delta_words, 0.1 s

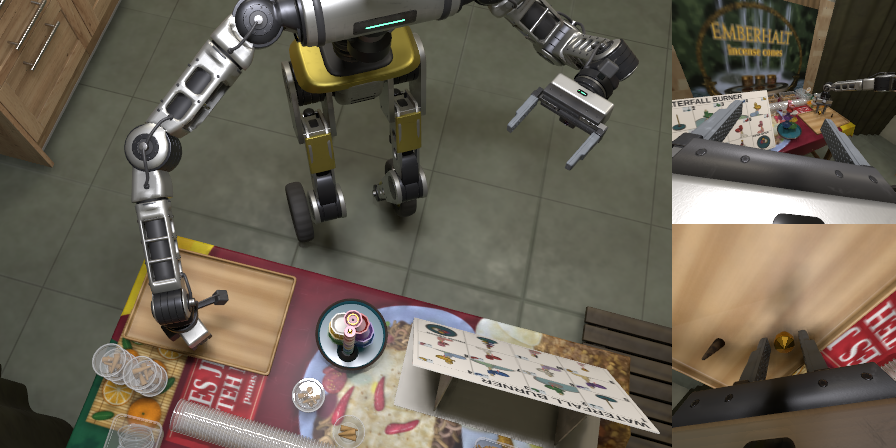R -298 1324 291, 0 100 0, 64 0 -77, 40. L 359 942 535, -68 13 -73, -71 13 69, 110. Camera 2070, 0 93 38, 100 0 0

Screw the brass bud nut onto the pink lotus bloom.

R right 0 tipaway 0 L right 0
